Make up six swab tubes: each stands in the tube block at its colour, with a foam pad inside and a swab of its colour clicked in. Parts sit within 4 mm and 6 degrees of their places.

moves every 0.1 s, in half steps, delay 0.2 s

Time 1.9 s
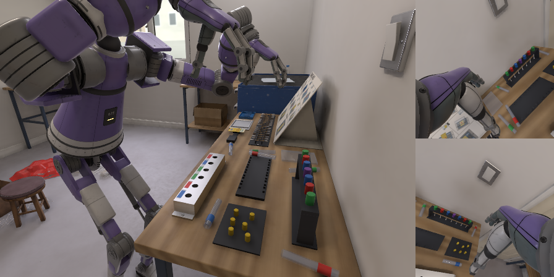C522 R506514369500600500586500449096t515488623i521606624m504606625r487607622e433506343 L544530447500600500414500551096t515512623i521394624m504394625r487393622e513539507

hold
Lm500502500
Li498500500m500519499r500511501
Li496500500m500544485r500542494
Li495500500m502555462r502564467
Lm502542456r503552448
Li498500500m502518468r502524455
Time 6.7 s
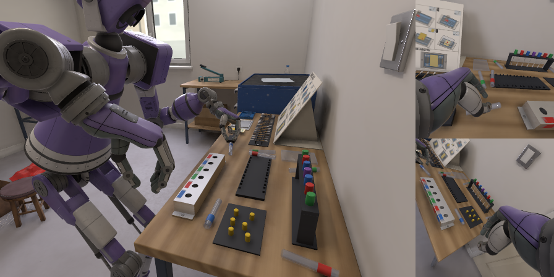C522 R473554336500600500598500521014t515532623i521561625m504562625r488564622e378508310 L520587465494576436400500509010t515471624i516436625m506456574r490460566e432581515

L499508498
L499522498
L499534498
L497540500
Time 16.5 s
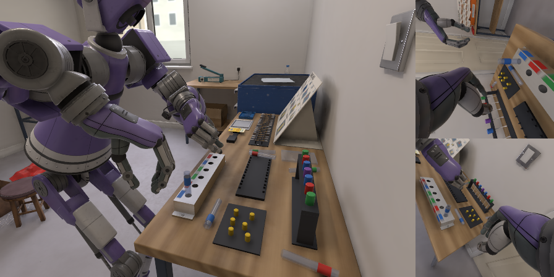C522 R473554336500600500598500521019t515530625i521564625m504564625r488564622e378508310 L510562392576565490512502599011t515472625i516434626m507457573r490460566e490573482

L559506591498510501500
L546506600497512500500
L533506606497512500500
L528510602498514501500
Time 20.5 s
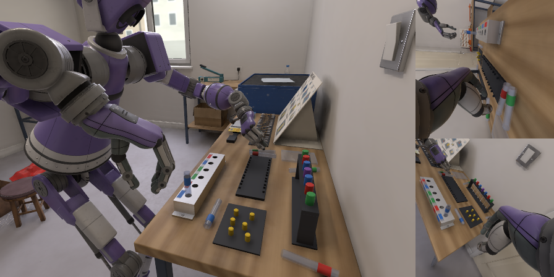C522 R473554336500600500598500521019t515530625i521564625m504564625r488564622e378508310 L548586447567564463543507590011t515472625i515435625m507456574r490460566e474547535

L506498498502498503500
L512494496506496508500
L523490494510492515500
L529488492513490522500
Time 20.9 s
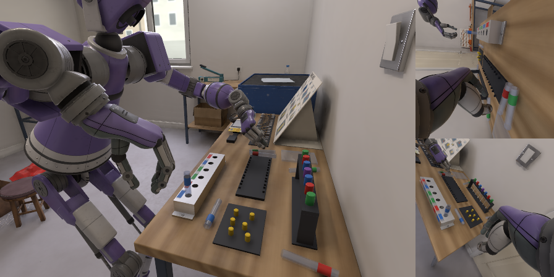C522 R473554336500600500598500521019t515530625i521564625m504564625r488564622e378508310 L549586447566566464542507590011t515472625i515435625m507456574r490460566e476547534

L533490491516490526500
L536494492517490525500
L530502494515490521500
L519508496512492516500
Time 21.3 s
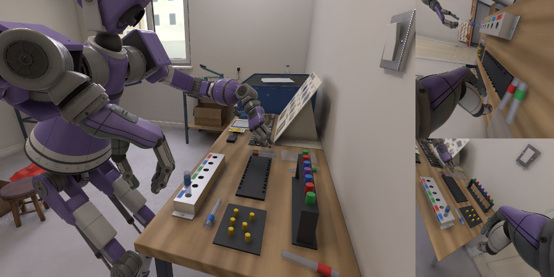C522 R473554336500600500598500521019t515530625i521564625m504564625r488564622e378508310 L555584446556579476535504594011t515472625i515435625m507456574r490460566e486547526

L510508498508494511500
L503506498
L500504500501498502500
L498502501501500502500
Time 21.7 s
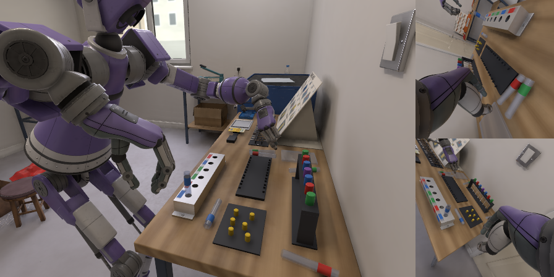C522 R473554336500600500598500521019t515530625i521564625m504564625r488564622e378508310 L559586445548586485530500595011t515472625i515435625m507456574r490460566e490548522

hold
hold
L501514502500504500500
L500530503500508500500
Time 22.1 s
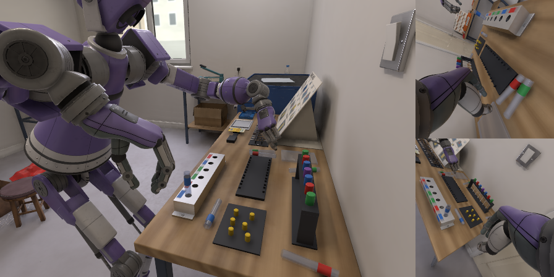C522 R473554336500600500598500521019t515530625i521564625m504564625r488564622e378508310 L559586445548587485530500595011t515472625i515435625m507456574r490460566e490548522

L500540503
L500538500
L501530502
L500520500e500500500
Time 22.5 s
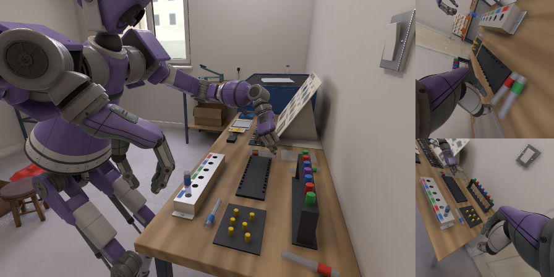C522 R473554336500600500598500521019t515530625i521564625m504564625r488564622e378508310 L559593446547587483533500594011t515472625i515435625m507456574r490460566e489550521

L500510500
hold
hold
L500500500501500502500t500497500i500502500
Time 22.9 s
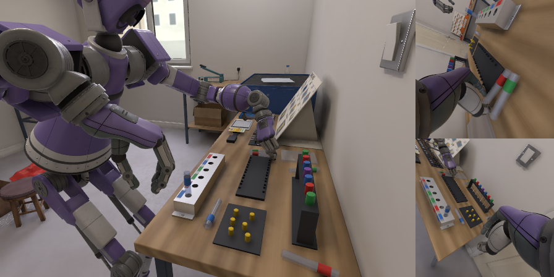C522 R473554336500600500598500521019t515530625i521564625m504564625r488564622e378508310 L559596446547587483533500594011t515472625i515435625m507456574r490460566e489551521

L500500500501500504500t500494500i500504500
hold
Lt500494500i500504500
Lt501495500i501505500
L500498500t501497499i501503499
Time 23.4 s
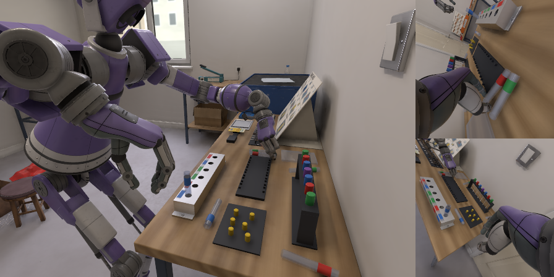C522 R473554336500600500598500521019t515530625i521564625m504564625r488564622e378508310 L559596446545588484533500594005t514467625i515437625m507456574r490460566e490550520

L500488500t501492497i501508497m500500498r500500498
L496476501t501490496i501510496m500500497r500500497
L471468504t501494498i501505498m500500497
L441470507i501505499m500500497r500500497
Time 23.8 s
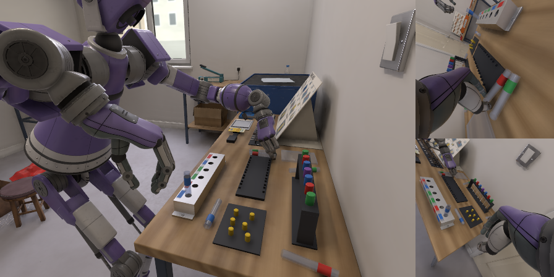C522 R473554336500600500598500521019t515530625i521564625m504564625r488564622e378508310 L558595446545588484533500594003t515466624i515439625m507456573r490460565e490550521

L419480510499498498500t501493498m500500497r500500497
L408492511499498498500t501492498i501508498m500500497
L416506510499498498500t501491497i501509497m500500497r500499497
L437514508t501490497i502511497m500500497
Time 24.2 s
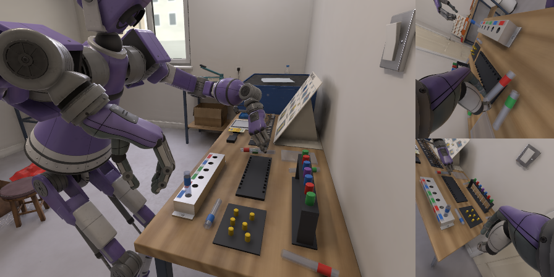C522 R473554336500600500598500521019t515530625i521564625m504564625r488564622e378508310 L545589447547587484532500595003t515466624i516438625m507456569r490460561e481543532

L466520504t501488496i502512496m500500497r500499497
L490520502500500500500t501490497i502510497m500500497
L498514501t500494498i500506498m500500497r500499498
Lt500495499i500505499
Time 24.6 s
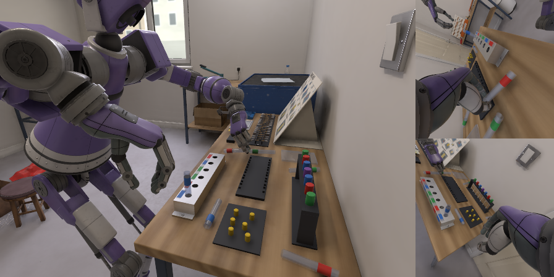C522 R473554336500600500598500521019t515530625i521564625m504564625r488564622e378508310 L534592449547587484531500595003t515465624i516439625m507456566r490459558e477540536

Lm499500500r500499500
Lr500500501
Lt501494498
L502502499
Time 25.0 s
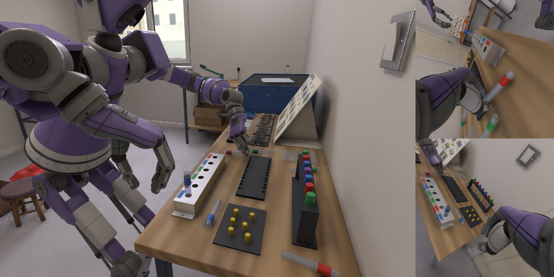C522 R473554336500600500598500521019t515530625i521564625m504564625r488564622e378508310 L533594449547587484531500595004t515466624i515438626m506456564r490457557e477540536

L500504500
L500506500
L500506500
L500504500
